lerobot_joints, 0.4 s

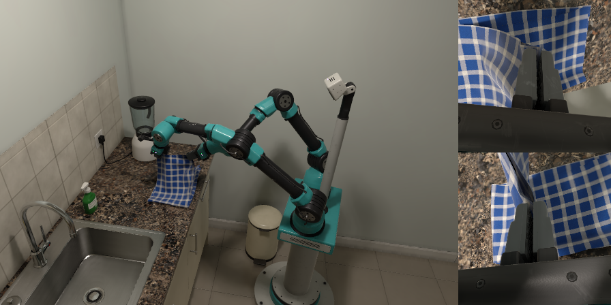R joints -39 43 102 -111 34 123, 661 206 1121, 82 19 -53, 16 -98 -11, 3. L joints -6 44 54 -7 63 5, 814 259 1119, 32 -25 -91, -4 -97 25, 3. Camera 13 1561 2135, 26 -80 -55, -94 -34 5
{"right_j1.pos": -39.2, "right_j2.pos": 43.1, "right_j3.pos": 102.2, "right_j4.pos": -111.1, "right_j5.pos": 34.0, "right_j6.pos": 123.4, "right_grip.pos": 4, "left_j1.pos": -6.0, "left_j2.pos": 44.5, "left_j3.pos": 54.3, "left_j4.pos": -7.3, "left_j5.pos": 63.1, "left_j6.pos": 5.1, "left_grip.pos": 3}

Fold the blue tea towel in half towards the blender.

{"right_j1.pos": -33.2, "right_j2.pos": 43.7, "right_j3.pos": 108.5, "right_j4.pos": -118.3, "right_j5.pos": 38.3, "right_j6.pos": 133.8, "right_grip.pos": 0, "left_j1.pos": -9.5, "left_j2.pos": 49.9, "left_j3.pos": 57.5, "left_j4.pos": -10.3, "left_j5.pos": 56.8, "left_j6.pos": 12.8, "left_grip.pos": 0}
